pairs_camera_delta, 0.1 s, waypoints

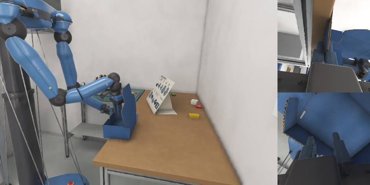R -135 124 1089, 7 93 36, 64 23 -73, 36. L -136 180 1303, 72 19 -66, 4 -97 -24, 6. Base. Camera 507, 3 -97 -25

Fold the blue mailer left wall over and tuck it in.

R: position x=+5 y=-5 z=+21 rotation rx=+0.6 ry=-7.8 rz=-2.7 | L: position x=+0 y=+0 z=+0 rotation rx=+0.4 ry=+0.0 rz=-0.1 grip=-6 | base forward=+0 left=+0 turn_left=+0.0
